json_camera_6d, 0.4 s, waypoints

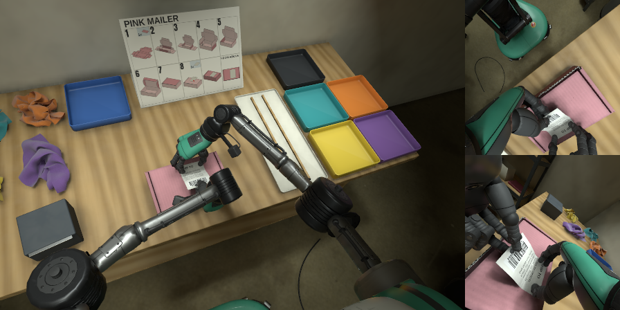R -127 33 881, -13 52 84, -91 27 -31, 43, tips 15 18 124, 24 76 125, 6 76 125, -10 40 66, -21 39 60. L -93 89 824, -39 -39 84, -11 -88 -46, 0, tips 15 -41 124, 25 -51 126, 6 -51 125, -10 -43 56, -22 -42 51. Base. Camera 1654, 13 -52 -84
{"right": {"position": [-0.127, 0.033, 0.881], "rotation": [0.387, 0.808, -0.444, -0.913, 0.268, -0.307], "gripper": 0.043, "thumb": [0.015, 0.018, 0.124], "index": [0.024, 0.076, 0.125], "middle": [0.006, 0.076, 0.125], "ring": [-0.010, 0.040, 0.066], "little": [-0.021, 0.039, 0.060]}, "left": {"position": [-0.093, 0.089, 0.824], "rotation": [-0.915, 0.268, -0.303, -0.107, -0.883, -0.457], "gripper": 0.000, "thumb": [0.015, -0.041, 0.124], "index": [0.025, -0.051, 0.126], "middle": [0.006, -0.051, 0.125], "ring": [-0.010, -0.043, 0.056], "little": [-0.022, -0.042, 0.051]}, "base": [0.000, 0.000, 0.000]}

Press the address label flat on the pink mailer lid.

{"right": {"position": [-0.127, 0.035, 0.882], "rotation": [0.386, 0.809, -0.444, -0.913, 0.268, -0.306], "gripper": 0.044, "thumb": [0.015, 0.017, 0.125], "index": [0.024, 0.076, 0.125], "middle": [0.006, 0.077, 0.126], "ring": [-0.010, 0.040, 0.066], "little": [-0.021, 0.039, 0.060]}, "left": {"position": [-0.093, 0.089, 0.824], "rotation": [-0.915, 0.268, -0.303, -0.107, -0.883, -0.457], "gripper": 0.001, "thumb": [0.017, -0.059, 0.117], "index": [0.022, -0.042, 0.122], "middle": [0.005, -0.042, 0.121], "ring": [-0.010, -0.043, 0.056], "little": [-0.021, -0.041, 0.052]}, "base": [0.000, 0.000, 0.000]}
